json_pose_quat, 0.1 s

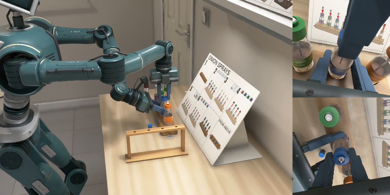R 563 -105 975, 0 0 -100, 100 -4 0, 26. L 561 -105 919, 87 -1 -49, -1 -100 0, 35. Base. Camera 301 -1313 1575, 14 89 -44, 98 -17 -4
{"right": {"position": [0.563, -0.105, 0.975], "rotation": [0.000, 0.719, 0.695, -0.003], "gripper": 0.026}, "left": {"position": [0.561, -0.105, 0.919], "rotation": [0.001, 0.862, -0.003, 0.507], "gripper": 0.035}, "base": [0.000, 0.000, 0.000]}

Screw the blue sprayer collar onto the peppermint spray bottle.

{"right": {"position": [0.563, -0.105, 0.976], "rotation": [0.001, 0.825, 0.564, 0.000], "gripper": 0.041}, "left": {"position": [0.561, -0.106, 0.919], "rotation": [0.001, 0.861, -0.004, 0.509], "gripper": 0.000}}
